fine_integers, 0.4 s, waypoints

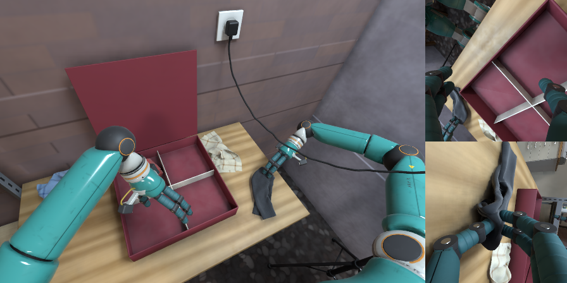R 482 -265 777, -19 85 -50, -11 49 87, 5, tips 0 -10 143, 12 12 146, -12 12 146. L 486 144 906, -31 -22 -93, 76 54 -38, 120, tips 0 70 145, 12 -68 146, -12 -68 146. Base. Camera 252 190 1447, 53 -39 -75, -51 -85 8
48243,-26480,77676,2818,-26149,-15099,473,0,-1029,14320,1152,1158,14603,-1152,1150,14571,48592,14359,90613,-13406,-25937,5049,12010,0,6960,14529,1152,-6768,14646,-1151,-6752,14646,0,0,0

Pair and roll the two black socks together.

48455,-27922,77329,2857,-26403,-14699,0,0,-516,14158,1152,510,14358,-1152,600,14350,48598,14362,90608,-13405,-25936,5048,11993,0,6917,14488,1152,-6740,14680,-1152,-6705,14704,5,4,0
